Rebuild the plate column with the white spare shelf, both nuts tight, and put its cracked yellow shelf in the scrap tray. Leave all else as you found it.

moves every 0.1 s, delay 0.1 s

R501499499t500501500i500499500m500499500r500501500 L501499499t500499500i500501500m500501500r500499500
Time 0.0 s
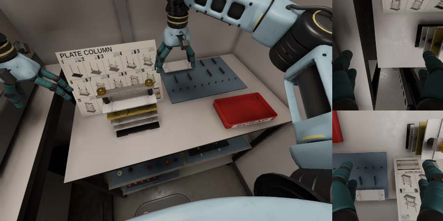C552 R509576362500600500403500476112t519434631i519566631m481566631r481434631e570533317 L408578323500600500597500524112t519566631i519434631m481434631r481566631e383534252

R500499498t500512500i500488500m500488500r500512500 L505498501500501500500t500488500i500512500m500512500r500488500
R498498496500502500500 L510497504500504500500
R494496493500504500500t500511500i500489500m500489500r500511500 L522494511500509500500t500489500i500511500m500511500r500489500
R489494489500506500500t500510499i500490499m500490499r500510499 L536490518500515500500t500489500i500511500m500511500r500489500
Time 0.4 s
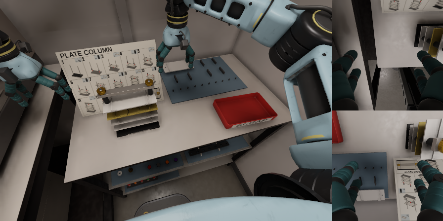C552 R509575362500600500403500477095t519445631i519556632m481556632r481444632e570533317 L409577324500600500597500522095t519555631i519444631m481444631r481556631e383534252

R483492484500509500500t500511500i500490500m500490500r500510500 L549486526500520500500t500489500i500511500m500511500r500489500
R478489479500512500500t500511500i500489500m500489500r500511500 L558483530501523500500t500489500i500511500m500511500r500489500
R475487476500515500500t500512500i500489500m500489500r500511500 L562483532501525500500t500489500i500511500m500511500r500489500
R473486475500516500500t500512500i500489500m500489500r500511500 L564482533501526500500t500489500i500511500m500511500r500489500
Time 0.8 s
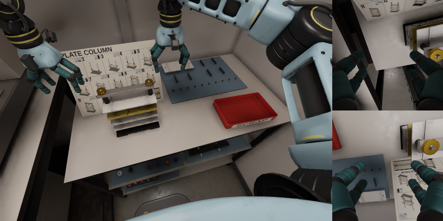C552 R504573358500600500401500484075t519456631i519546631m481546631r481454631e568532317 L421574331500600499600500505074t519544631i519454631m481454631r481546631e390532262

R473487475500515501500t500512500i500489500m500489500r500511500 L563484532501525500500t500489500i500511500m500511500r500489500
R476489478500513501500t500512500i500489500m500489500r500511500 L561488532501524500500t500488500i500511500m500511500r500489500
R482491483500510501500t500505500i500488500m500488500r500512500 L552493527501521500500t500495500i500512500m500512500r500488500
R488493488500507500500t500505500i500495500m500495500r500505500 L540496520501516500500t500494500i500505500m500505500r500495500
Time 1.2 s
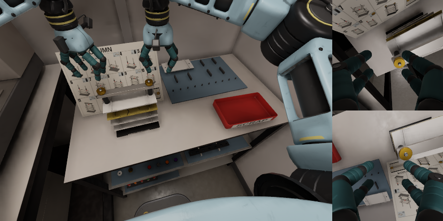C552 R495569350500600500400500503045t519472631i519533632m481533632r481467632e563529316 L443568343500600499597500475046t519529632i519467632m481467632r481533632e405529276

R493496492t500502500i500495500m500495500r500505500 L525498512501510500500i500505500m500505500r500495500
Rt500510498i500488497m500488497r500512497 Lt500489497i500513496m500513496r500487496
Rt500502499i500496499m500496499r500504499 Lt500497499i500504499m500504499r500496499
R499499498t500499500i500499500m500499500r500501500 Lt500501500i500501500m500501500r500499500
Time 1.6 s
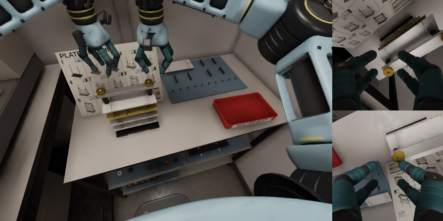C552 R492568348500600500400500507029t519478631i519523631m481523631r481477631e560528316 L451568348500600500593500464028t519522630i519477630m481477630r481523630e415528281

Ri500504501m500504501r500496501 Li500496501m500496501r500504501
hold
hold
hold
R501499498 L501499498
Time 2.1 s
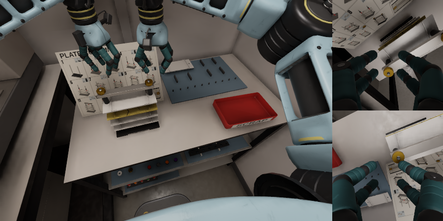C552 R492568348500600500400500507034t519475631i519525631m481525631r481475631e560528316 L451568348500600500593500464034t519525631i519475631m481475631r481525631e415528281

R501499497 L501499497
hold
hold
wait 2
B499496505
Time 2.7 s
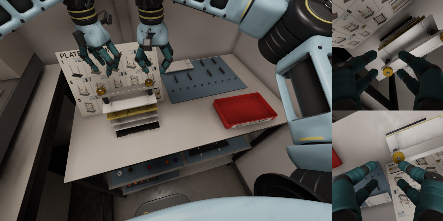C552 R492568347500600500400500507034t519475631i519525631m481525631r481475631e561528316 L451568347500600500593500464034t519525631i519475631m481475631r481525631e415528281

B497486519
B495473538
B494462554
B493455563
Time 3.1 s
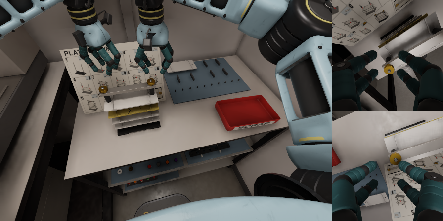C552 R493568347501600500400501507034t519475631i519525631m481525631r481475631e562528316 L451568347500600500593500464034t519525631i519475631m481475631r481525631e417528281

B493454564
B493458558
B494468546
B496481528
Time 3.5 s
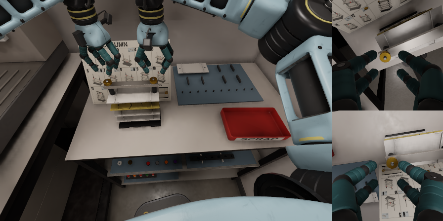C552 R492568348500600500400500507034t519475631i519525631m481525631r481475631e559528316 L451567348500600500593501464034t519525631i519475631m481475631r481525631e414528282

hold
hold
hold
L500499498
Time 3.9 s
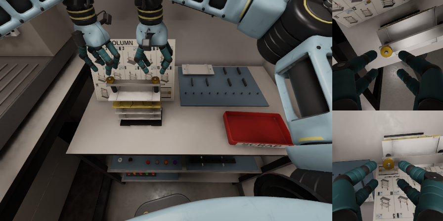C552 R492568347500600500400500507034t519475631i519525631m481525631r481475631e560528316 L451568347500600500593500464034t519525631i519475631m481475631r481525631e414528281

hold
hold
hold
hold
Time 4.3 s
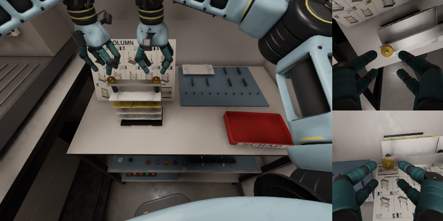C552 R492568347500600500400500507034t519475631i519525631m481525631r481475631e561528316 L451568347500600500593500464034t519525631i519475631m481475631r481525631e415528281

hold
R500504499t500505500i500495500m500495500r500505500 L500503499500502500500t500495500i500504500m500504500r500496500
R500508499 L500507499500504500500
R500515500t500505500i500495500m500495500r500505500 L500512500500506500500t500495500i500504500m500504500r500496500
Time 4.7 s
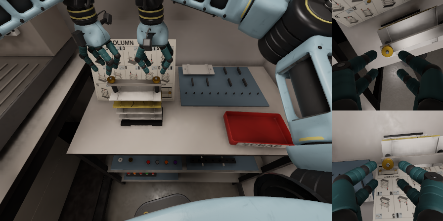C552 R492568347500600500400500507033t519475631i519525631m481525631r481475631e561528316 L451568347500600500593500463033t519524631i519475631m481475631r481525631e415528281

R499519501500501500500t500505500i500495500m500495500r500505500 L500516501500508499500t500495500i500504500m500504500r500496500
R499519501t500501500i500498500m500498500r500502500 L500518501500507499500i500504500m500504500r500496500
R500517500t500505498i500491497m500491497r500509497 L500518501500506499500i500504500m500504500r500496500
R500515499t500502499i500496499m500496499r500504499 L500517500500504500500t500497499i500505499m500505499r500495499
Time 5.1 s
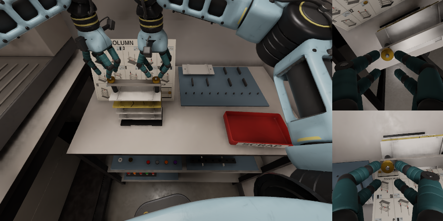C552 R492573348500600500400500508021t519482631i519519631m481519631r481481631e561530317 L451572348500600500590500457021t519518631i519480631m481480631r481520631e414531282

R501514499t500507498i500490497m500490497r500510497 L500516499t500499500i500502500m500502500r500498500
R501512499t500500501i500499500m500499500r500501500 L500514498t500495498i500506498m500506498r500494498
R500509499t500504499i500493498m500493498r500507498 L500511498t500497501i500503501m500503501r500497501
R500507499t500501502i500500502m500500502r500500502 L500508498t500496501i500503501m500503501r500497501
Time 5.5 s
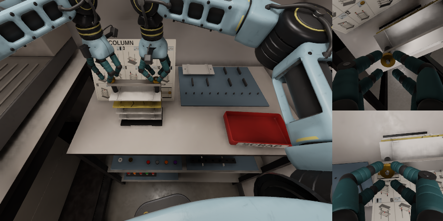C552 R492578348500600500400500508009t519486629i519512629m481512629r481488629e561532317 L451578348500600500589500454014t519515630i519484630m481484630r481516630e413533282

R500505499500496500500t500502501 L500505499500496500500i500502501m500502501r500498501
R500503499500477500500t500502501i500500502m500500502r500500502 L500503499500477500500t500495500i500504500m500504500r500496500
R500502498500455500500t500504500i500497501m500497501r500503501 L500503499500455500500t500499500i500505500m500505500r500495500
R500501498500437500500t500505500 L500502498500437500500
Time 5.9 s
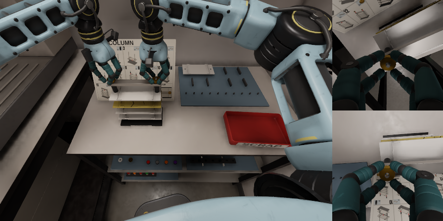C552 R492580348500600500400500503008t519488631i519511631m481511631r481488631e562533318 L451580348500600500591500458007t519511632i519488631m481488631r481512631e413534282

R500501498500429500500t500499500i500495500m500496500r500505500 L500501498500429500500i500504500m500504500r500498500
R500501499500426500500i500495500m500495500r500501500 L500500498500426500500i500505500m500500501r500502500
R500501499500425500500t500503499i500496498m500496498r500505498 L500500499500425500500t500496499i500503499m500504499r500497499
R501500499500425500500t500509497i500489495m500490495r500511495 L500500499500425501500t500491496i500510495m500511495r500489495e503493499
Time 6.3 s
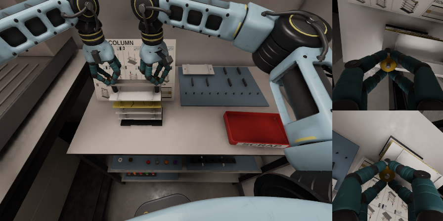C552 R492581348500600500423500437003t519489631i519508631m481507631r481491632e562535318 L451581348501600500596499528003t519511632i519492631m481492631r481509631e413534282

R501500499500425500500t500514494i500482490m500485491r500518490 L501500499500425501500t500487494i500515491m500518490r500482491
R500499499500425500500t500512495i500481490m500484491r500519490 L501499499500425501500t500487494i500516491m500518490r500481491
R500499499501425500500 L500499499500425500500
R500499499501425500500 L500498499501424500500
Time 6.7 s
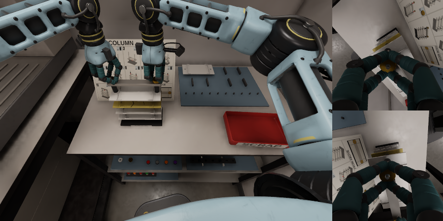C552 R492581348500600500483500401000t519494629i519506630m481503629r481495630e562537319 L451581348500600500554500584000t519507630i519496629m481494630r481506630e413532282

R500499499500425500500 L500498499501424500500
R500499499500424500500 L500499499500424500500
R500499499500424500500 L499499499500425500500m500516491
R500499499500424500500r500517491 L499499499500425500500i500514492
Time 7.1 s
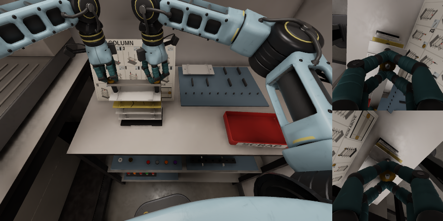C552 R492581348500600500568500427000t520498628i519504630m481502628r481495630e561538319 L451581348500600501465499594000t519504629i519498629m481496630r481502629e413530281

R499499499500425500500t499507497m500487493 L499499499500425500500e506492500
R499500499500425500500 L499499499500425500500
R499499499500425500500 L499499498500425500500
R499499499500425500500t499502498i500490494m500493496r500512493 L499498498500425500500t499496498i500508496m500510495r500493496
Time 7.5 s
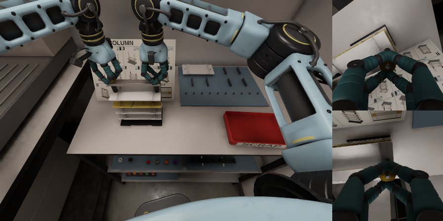C552 R492581348500600500600500500000t520499628i519505630m481502628r481494631e561539319 L451581348500600500408499539000t520504629i519498629m481496630r481502629e414528281

R499498499500432500500t499493501i500501499m500504501r500501498 L499498498500432500500t499504501i500497500m500499499r500504500
R499498499500470501500t499488503i500509501m500512503r500492500 L499497498500470500500t499510502i500489502m500491501r500512502
R499497499500514501500t499487503i500511502m500513503r500492501e501496499 L499497498500514500500t499511502i500487502m500489501r500513502
R500497499500551500500t499489502i500511501m500515503r500490501 L499497498500551500500t499510502i500487502m500488502r500513503
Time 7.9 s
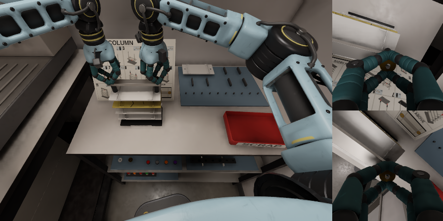C552 R492580348500600500575500566000t519493629i519506630m481503628r481493630e561540319 L451580348499600500405499469000t519507630i519495629m481494629r481505629e415525280

R500499499500568500500t499495501i500508501m500512502r500494501 L500499499500568500500t500505501i500490502m500491502r500510502
R501500499500574500500t500499500i500503500m500507501r500498500 L501500499500573500500t500501500i500497501m500496501r500503501
R500500498500575500500t500502500i500499500m500500501 L501500499500574500500t500499500i500501500m500501500r500499500
R501499498500575500500m500497500r500501500 L501500498500575500500
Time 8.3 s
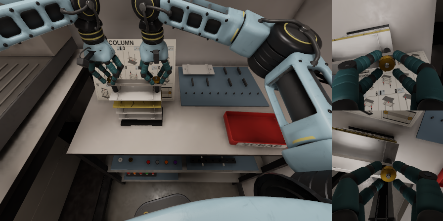C552 R492580348500600500599500511017t518484631i519517631m481518631r481484631e562539319 L451580348499600500404499529017t519516631i519482632m481483632r481517632e414527281

R500499498500575500500 L500499498500575500500t500499500
R500499499500575500500m500497499 L500499498500575500500
R500499499500575500500 L500500499500575500500i500501500
R500499499500575500500 L500500499500575500500e501504502
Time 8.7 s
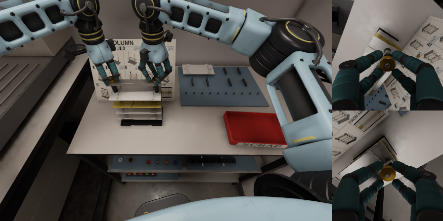C552 R492580348500600500576500435013t518486631i519515631m481516631r481485631e562538319 L451580348500600500455500589014t518515631i519484631m481485631r481515631e413530281

R501500499500575500500 L500500499500575500500
R501500498500575500500 L500499498500575500500
R501500498500575500500 L500499498500576500500
R500499498500575500500 L500499498500575500500
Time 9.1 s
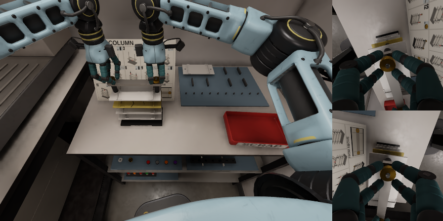C552 R492580348500600500504500400013t518486631i519515631m481515631r481485631e562537318 L451580348500600500535500594013t518515631i519485631m481485631r481515631e413531281

R500499499500575500500t500505500i500495500m500495500r500505500e496493499 L500499499501575500500t500494500i500506500m500505500r500494500
R500499499500575500500 L500500499501575500500
R500499499500575500500t500505500r500505500 L501500499500575499500i500506500m500505500r500494500
R500500499500576500500t500501500i500495500m500495500r500505500 L500500498500575500500t500494500i500506500m500505500r500494500
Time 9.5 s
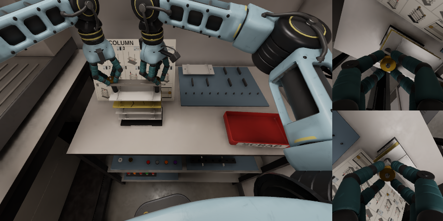C552 R492580348500600500438500422009t518488631i519513631m481513631r481487631e562535318 L451580348500600500588500548009t518512631i519487631m481487631r481513631e413533282

R500501499500568500500i500495500m500495500r500501500 L500501498500568500500t500496500i500506500m500505500r500499500
R500502499500530500500i500495500r500499500 L500502498500530500500t500500499i500501500m500505500
R500501499500485500500t500503499i500498499m500497499r500503499 L500502499500486500500t500496498i500506497m500504498r500493497
R500501499500449500500t500509496i500491495m500491495r500511495 L500501498500449500500t500492497i500514494m500511495r500485494e502496500
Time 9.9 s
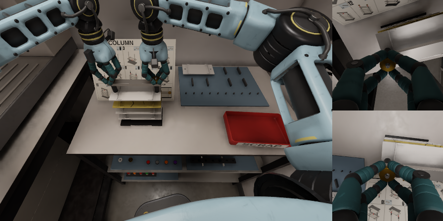C552 R492580348501600500400501492002t519489632i519507631m481508631r481491631e561533318 L451580348500600500595500468000t519507631i519492632m481493631r481510632e413535282

R501501499500432500500t500513494i500485491m500484491r500518491 L500500498500432500500t500487495i500520490m500517491r500479490
R501500499500427500500t500513494i500482490m500483491r500519490 L500500498500426500500t500487494i500520489m500518490r500479489
R500499499500426500500 L500500499500425500500
R500499499500425500500 L500500499500425500500
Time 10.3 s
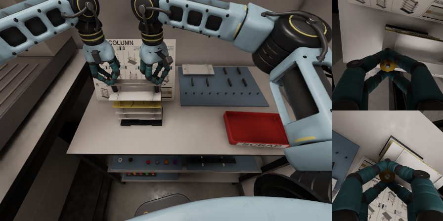C552 R492581348500600500423500437000t519494630i519506630m481505630r481494630e562535318 L451581348500600500596500528000t519505631i519494631m481494631r481505631e413533282

R500499499500425500500 L500500499500425500500t499488494r500484491
R500500499500424500500 L500500499500425500500
R500500499500425500500 L500500499500425500500
R500499499500425500500 L500500499500424500500e504492500
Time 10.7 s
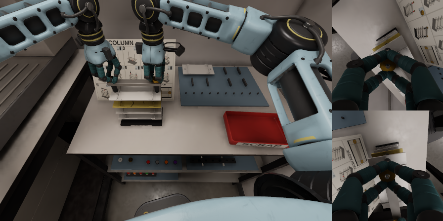C552 R492581348500600500483500401000t519494629i519506630m481505630r481494630e562537319 L451581348500600500554499584000t519505631i519494631m481496630r481502630e413532282

R500499499500425500500 L499500499500424500500
R500500499500425500500 L499500499500425500500
R499500499501424500500 L499500499500425500500
R499500499501424500500 L499500499500425500500
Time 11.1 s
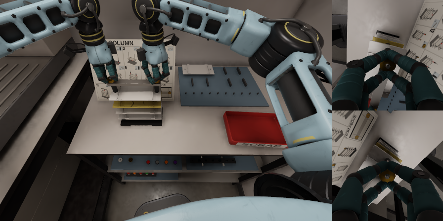C552 R492581348500600500568500427000t519494629i519506630m481505630r481494630e561538319 L451581348500600501465499594000t519505631i519494631m481496629r481502629e413530281

R499500499500425500500 L499500499500425500500
R499500499500425500500 L499500499500425500500
R499499499500425500500i500484491r500517491 L499500498500425500500
R499499499500425500500t499505497i500489494m500490494r500511494 L499499498500424500500t499493496i500513493m500509495r500491495
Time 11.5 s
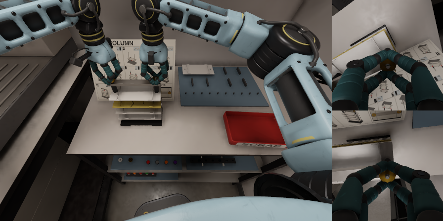C552 R492581348500600500600500500000t519495629i519506630m481505630r481494630e561540319 L451581349500600500408499539000t519505631i519494631m481496629r481502630e414528281

R499498499500428500500t499497500i500500499m500501499r500500499 L499498498500428500500t499502499i500501497m500498499r500503499
R499498499500447500500t499492501i500508501m500509501r500493501 L499498498500447500500t499509500i500492499m500490501r500511501
Rt500492501i500509501m500510501r500492501 Lt499509501i500492500m500489502r500514502
Rt500492502i500510502m500509502r500491502 Lt499509501i500492501m500489502r500514502
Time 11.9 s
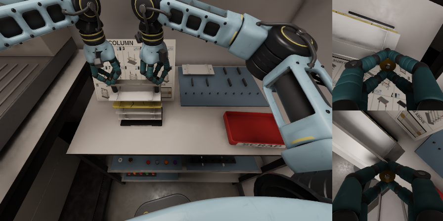C552 R492581348500600500572500570000t519492630i519507630m481507630r481492630e561540319 L451581348499600499407499464000t519508630i519492630m481494629r481504629e415526280

Rt500496501i500505501m500505501r500493501 Li500495501r500511502
Rt500499500i500501500m500501500r500498500 Lt500501500i500498501m500498501r500503501
Rt500501500 Lr500499500
R501499499500512500500m500499500e500496499 L501500499500512500500i500501500m500501500
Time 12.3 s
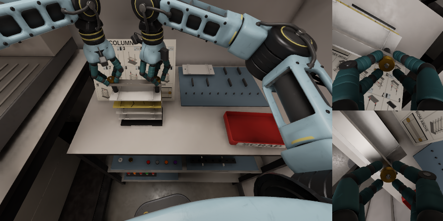C552 R492580348500600500564500577015t519485631i519515631m481516631r481484631e561541319 L451580348499600500411499454015t518516631i519485631m481484631r481517631e415526280

R501499499500534500500r500501500 L500499499500534500500m500501500e501503501
R501499498500555500500r500501500 L500499498500555500500
R500499498500568500500 L500499498500568499500r500499500
R500499498500573500500 L501499498500573499500
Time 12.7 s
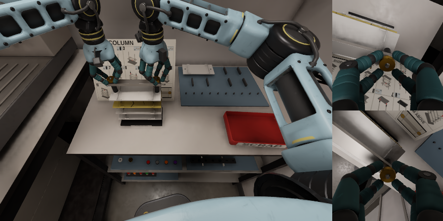C552 R492580348500600500582500557013t519486631i519515631m481515631r481485631e561539319 L451580348499600500402499480013t518515631i519485631m481485631r481515631e415526280

R500499499500574500500 L500500499500574500500
R500499499500575500500 L500500499500575500500
R500499499501575500500 L500500499500575500500
R501499499501575500500 L500499498500575500500
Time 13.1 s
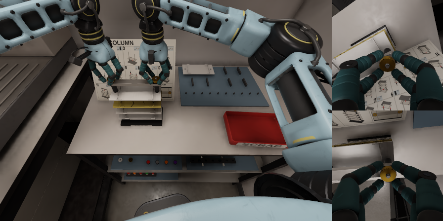C552 R492580348500600500598500481013t519486631i519515631m481515631r481485631e562538319 L451580348500600500417500556013t518515631i519485631m481485631r481515631e414528281

R501499499500575500500 L500499498500575500500e500504501
R501500498500575500500 L500499498501575500500
R500500498500575500500 L501500499501575500500
R500500498500575500500 L501500499500575500500
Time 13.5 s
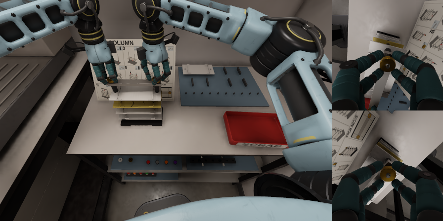C552 R492580348499600500553501415013t519486631i519515631m481515631r481485631e562537319 L451580348500600500485500599013t518515631i519485631m481485631r481515631e413530281

R500499499500575500500 L500500499500575500500
R500499499500575500500e496493499 L500499498500575500500
R500499499500575500500 L500499498500575500500
R500499499500576500500t500505500i500496500m500495500r500505500 L500500498500575500500t500495500i500505500m500506500r500495500
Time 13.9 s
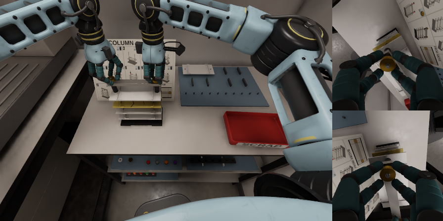C552 R492580348500600501474501403013t519486631i519515631m481515631r481485631e562536318 L451580348500600500562500579013t518515631i519485631m481485631r481515631e413532282

R500499498500576500500 L500500498500575500500
R501500499500575500500t500505500i500496500m500495500r500505500 L500500499500575500500t500495500i500505500r500495500
R501501499500575500500t499500500i500496500m500495500r500505500 L500501499500575499500t501500500i500505500m500506500r500495500
R500502499500550501500t500499500i500496500m500495500r500505500 L500501499500551499500t500501500i500505500m500506500r500495500
